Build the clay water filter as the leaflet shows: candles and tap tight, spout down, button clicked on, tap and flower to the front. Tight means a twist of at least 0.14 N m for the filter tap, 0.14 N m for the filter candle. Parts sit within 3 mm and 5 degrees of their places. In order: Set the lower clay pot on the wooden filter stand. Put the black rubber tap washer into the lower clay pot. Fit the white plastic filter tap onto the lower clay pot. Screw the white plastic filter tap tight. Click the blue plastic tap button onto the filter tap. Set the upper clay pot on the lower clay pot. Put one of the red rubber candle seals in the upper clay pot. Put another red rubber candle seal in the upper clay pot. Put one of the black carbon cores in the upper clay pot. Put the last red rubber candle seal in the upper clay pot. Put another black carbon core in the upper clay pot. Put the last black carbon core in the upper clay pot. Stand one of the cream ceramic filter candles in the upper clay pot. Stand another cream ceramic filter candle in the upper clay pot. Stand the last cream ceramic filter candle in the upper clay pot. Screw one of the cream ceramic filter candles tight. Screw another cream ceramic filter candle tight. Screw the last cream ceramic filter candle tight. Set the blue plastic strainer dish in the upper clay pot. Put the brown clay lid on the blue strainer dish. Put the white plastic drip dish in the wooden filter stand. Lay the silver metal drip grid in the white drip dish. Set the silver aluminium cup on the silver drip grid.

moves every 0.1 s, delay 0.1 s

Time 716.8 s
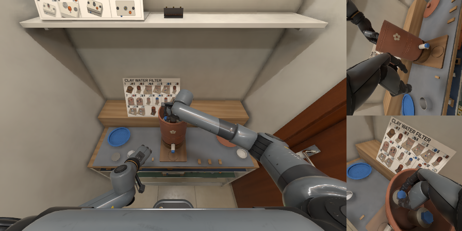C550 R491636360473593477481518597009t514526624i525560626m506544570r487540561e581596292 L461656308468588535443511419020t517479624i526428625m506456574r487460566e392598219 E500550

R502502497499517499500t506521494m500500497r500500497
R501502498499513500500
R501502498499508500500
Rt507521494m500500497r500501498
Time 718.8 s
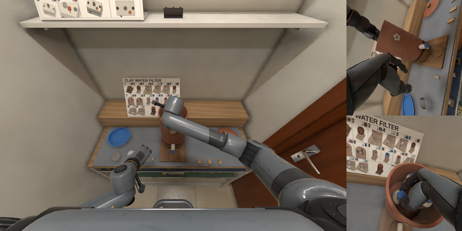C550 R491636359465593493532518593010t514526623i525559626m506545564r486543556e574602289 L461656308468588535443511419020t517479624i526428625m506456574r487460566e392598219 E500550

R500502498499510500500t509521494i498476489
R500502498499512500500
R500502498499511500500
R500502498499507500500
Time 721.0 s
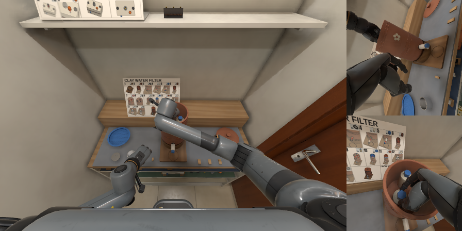C550 R491636358464593504559519579016t514522624i525563626m506545564r486543556e567605288 L461656308468588535443511419020t517479624i526428625m506456574r487460566e392598219 E500550

Rt502498500i501511498m500498507r500499505
Rt502501500i500506499m500499507r500499505
Rt502502500i500499500m500500506r500499505
R500500500500496500500i500497501r500499505
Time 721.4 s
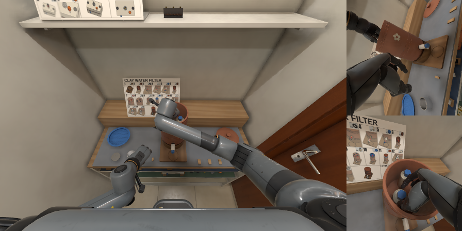C550 R491637358464593504559519579021t516520624i526572624m506543572r487541563e567605288 L461656308468588535443511419020t517479624i526428625m506456574r487460566e392598219 E500550

R500500501500491500500t501503500
R501499501500487500500m500500501e512494503
R501499501500485500500t500502500i500499500m500500501
R501500501500487500500
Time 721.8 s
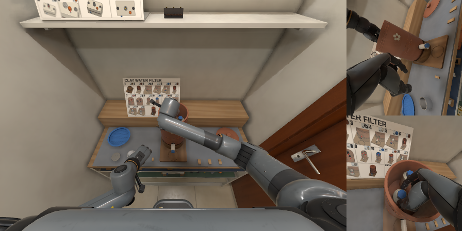C550 R491637358464593497544519588017t517523624i526570625m506544574r487541566e572603289 L461657308468588535443511419020t517479624i526428625m506456574r487460566e392598219 E500550

R500500501500491500500
R499499500500495500500
hold
hold
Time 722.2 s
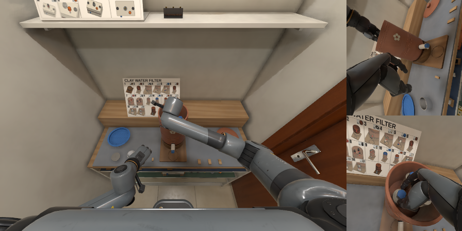C550 R491637358465593494536519592017t517523624i526569625m506544575r487541566e573602289 L461657308468588535443511419020t517479624i526428625m506456574r487460566e392598219 E500550

Rt500502500i500497500
Rt500505500i500495500
Ri500495500
Rt500499500i500494500
Rt500499500i499494500
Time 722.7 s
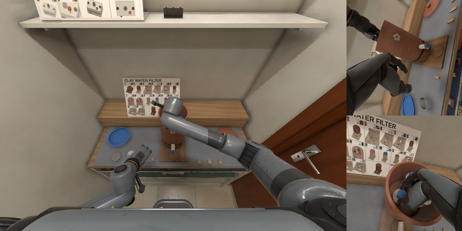C550 R491637358465593494536519591013t517525624i525566625m506544575r487541566e573602289 L461657308468588535443511419020t517479624i526428625m506456574r487460566e392598219 E500550

Ri499493500
Ri499492499
Ri499491499
Ri499490499
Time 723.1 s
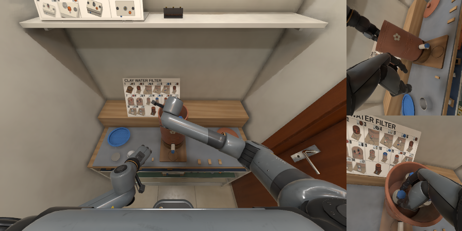C550 R491637359465593495536519591014t517523624i525563626m506544575r487541566e573602289 L461657308468588535443511419020t517479624i526428625m506456574r487460566e392598219 E500550

R500501498500504500500i499489499
R500501498499508500500t501508498i499489496
R499502497499511500500t502519495i499480491m500500498r500500498
R499502497500513500500t503529491i498471485m500500497r500500497
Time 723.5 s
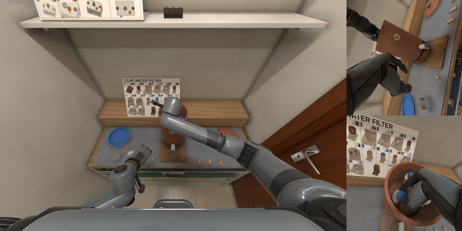C550 R491636359464593497543519588012t516523624i525559627m506544575r487541566e571603288 L461657308468588535443511419020t517479624i526428625m506456574r487460566e392598219 E500550

R500502497499512500500t505531490i498468483
R500502497499509500500t506531490i497468483m500500497r500500497
R500502498499505500500t508530490m500500497r500500497
Rm500500497
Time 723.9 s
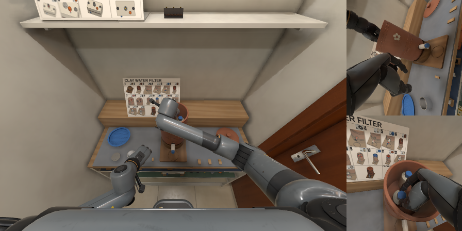C550 R491636359464593504556518581009t512526623i525559626m506544571r487541563e568604288 L461657308468588535443511419020t517479624i526428625m506456574r487460566e392598219 E500550

Rm500500497r500500497
hold
R500502498498501500500t510529490m500500497r500501497
R500502498498503500500
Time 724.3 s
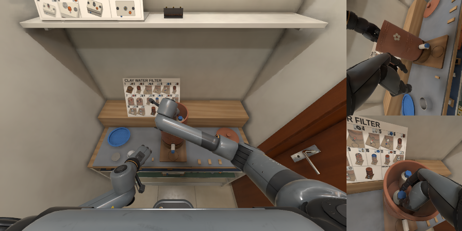C550 R491636359464593504556518581008t512526623i525559626m506544568r487541559e568604288 L461657308468588535443511419020t517479624i526428625m506456574r487460566e392598219 E500550

R501502498499506500500m500500497r500501498
R501502498499507500500
R500502498499507500500
R501502498499505500500t512529490m500501499r500501499
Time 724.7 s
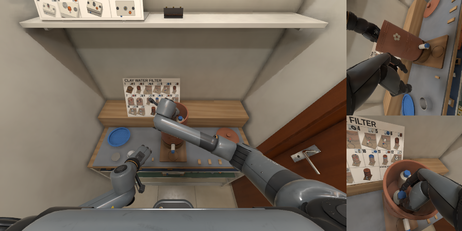C550 R491636359464593507562518576008t511527623i524559626m506544565r487542557e566605288 L461657308468588535443511419020t517479624i526428625m506456574r487460566e392598219 E500550

hold
hold
hold
Rt514529490
hold
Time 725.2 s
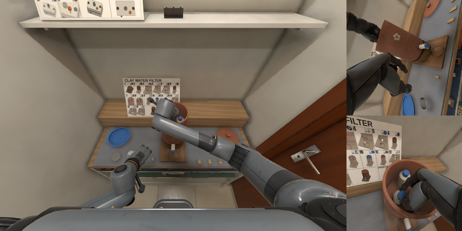C550 R491636359464593508564518574008t511527623i524559626m506545564r486543556e565605287 L461657308468588535443511419020t517479624i526428625m506456574r487460566e392598219 E500550

hold
hold
hold
Rt515529490
hold
